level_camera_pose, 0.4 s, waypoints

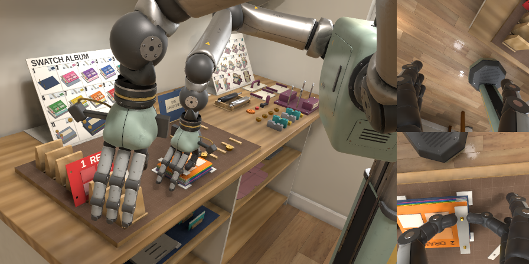R 37 554 887, 1 100 2, -59 2 -81, 13, tips 0 -18 130, 23 78 145, 0 13 131, -23 80 145. L -64 341 487, 0 100 0, 16 0 99, 126, tips 0 76 145, 23 -74 147, 0 -74 147, -23 -74 147. Base. Camera 610, 6 43 90, 99 -14 0
R509639472501600502441502419013t500500500i500500500m500500500r500500500 L484585372500600500516500599126t500500500i500500500m500500500r500500500 B500500500

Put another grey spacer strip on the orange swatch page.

R509641472501600501441502419000t500507496m500491496r500497501
